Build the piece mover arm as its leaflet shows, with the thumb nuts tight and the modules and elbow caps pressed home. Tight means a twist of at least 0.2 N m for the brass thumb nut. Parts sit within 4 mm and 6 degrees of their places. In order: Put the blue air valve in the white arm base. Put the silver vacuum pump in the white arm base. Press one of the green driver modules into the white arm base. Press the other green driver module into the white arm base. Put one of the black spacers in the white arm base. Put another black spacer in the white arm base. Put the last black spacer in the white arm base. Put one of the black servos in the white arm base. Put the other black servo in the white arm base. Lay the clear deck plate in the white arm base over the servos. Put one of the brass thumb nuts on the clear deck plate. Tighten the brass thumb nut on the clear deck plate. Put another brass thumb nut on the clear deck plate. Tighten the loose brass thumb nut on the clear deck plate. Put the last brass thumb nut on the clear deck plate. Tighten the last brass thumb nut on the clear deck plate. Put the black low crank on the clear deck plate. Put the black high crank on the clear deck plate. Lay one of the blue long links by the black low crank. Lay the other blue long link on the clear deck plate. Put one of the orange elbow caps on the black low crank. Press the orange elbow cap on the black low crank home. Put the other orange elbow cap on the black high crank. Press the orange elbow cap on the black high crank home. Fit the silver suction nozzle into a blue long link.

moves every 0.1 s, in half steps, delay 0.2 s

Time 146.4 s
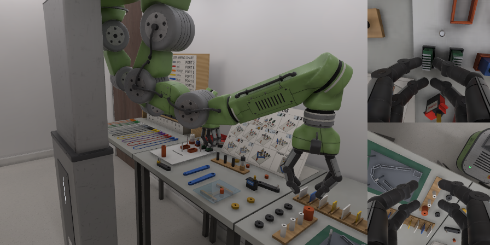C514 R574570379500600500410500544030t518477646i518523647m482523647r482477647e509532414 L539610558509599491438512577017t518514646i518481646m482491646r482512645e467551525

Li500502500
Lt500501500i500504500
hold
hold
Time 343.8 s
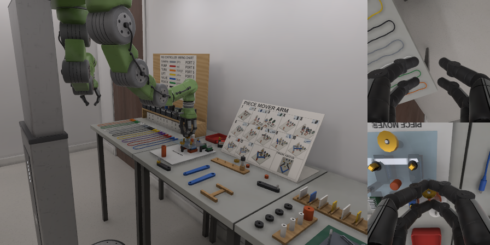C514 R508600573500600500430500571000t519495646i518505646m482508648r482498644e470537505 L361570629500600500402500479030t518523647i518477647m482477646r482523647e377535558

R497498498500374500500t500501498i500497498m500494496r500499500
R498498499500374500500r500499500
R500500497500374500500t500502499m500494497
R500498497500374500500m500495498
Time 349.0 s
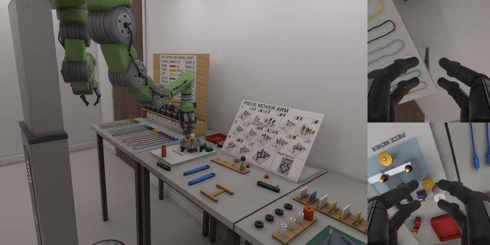C514 R507591573505600502460500592029t519477647i518522647m482523647r482478647e468538504 L361570629500600500402500479030t518523647i518477647m482477646r482523647e377535558

R495510496507388498500
R497508498507388498500
R497508498507388498500
R496508499507388500500
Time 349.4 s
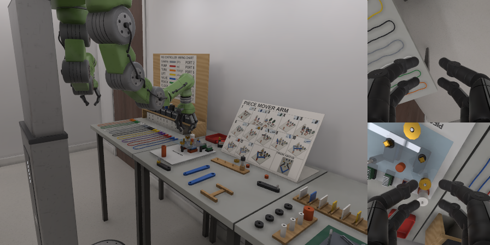C514 R506593573503599509406500535030t519477647i518523647m482523647r482477647e467540500 L361570629500600500402500479030t518523647i518477647m482477646r482523647e377535558

R497510498508388503500
R498508499508390503500
R497506500506390505500
R496508499505396504500
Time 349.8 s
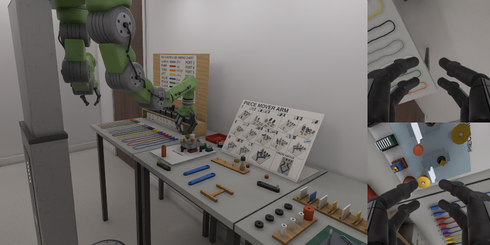C514 R505595574493599513410500457030t519477647i518523647m482523647r482477647e469539499 L361570629500600500402500479030t518523647i518477647m482477646r482523647e377535558

R497506500504406505500
R497506498502428504500
R498500499502452501500
R498500496502474501500
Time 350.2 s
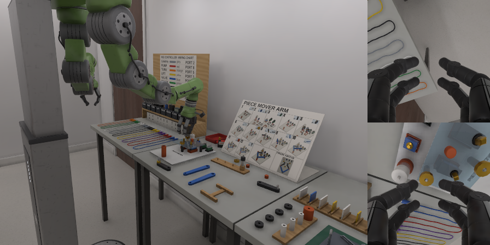C514 R504597574482598507461500408030t519477647i518523647m482523647r482477647e474534504 L361570629500600500402500479030t518523647i518477647m482477646r482523647e377535558

hold
hold
hold
R500506497
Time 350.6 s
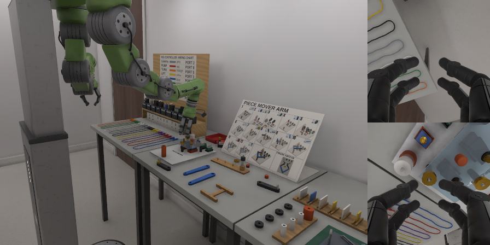C514 R504598574479598503484500401030t519477647i518523647m482523647r482477647e475531507 L361570629500600500402500479030t518523647i518477647m482477646r482523647e377535558

R500514497
R498520496
R498518496501498498500
hold
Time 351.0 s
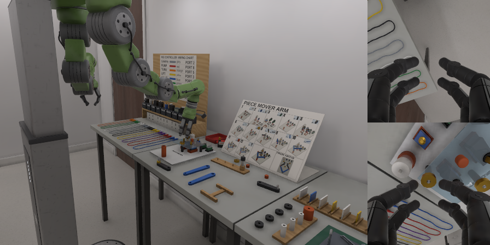C514 R504600574479598503484500401030t519477647i518523647m482523647r482477647e475531507 L361570629500600500402500479030t518523647i518477647m482477646r482523647e377535558

R500502497
hold
hold
hold
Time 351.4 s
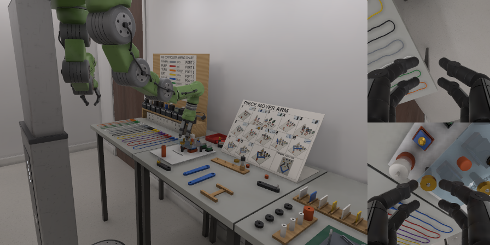C514 R504602574480598503484500401030t519477647i518523647m482523647r482477647e475532507 L360570629500600500402500479030t518523647i518477647m482477646r482523647e377535558

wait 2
Rt500506500i500495500m500495500r500505500
hold
Rt500506500m500495500r500505500
Rt500501500i500495500m500495500r500505500
Ri500499500m500495500r500505500
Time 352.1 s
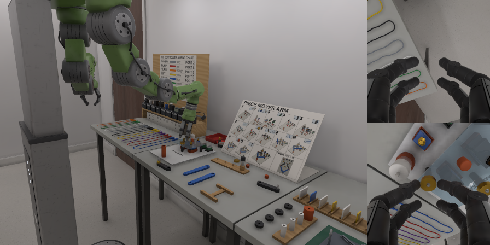C514 R504602574480598503484500401023t519481647i518520646m482520647r482481647e475532507 L361570629500600500402500479030t518523647i518477647m482477646r482523647e377535558

Ri500500499m500495500r500505500
Ri500501500m500495500r500505500
Rm500495500r500505500
Rm500495500r500505500
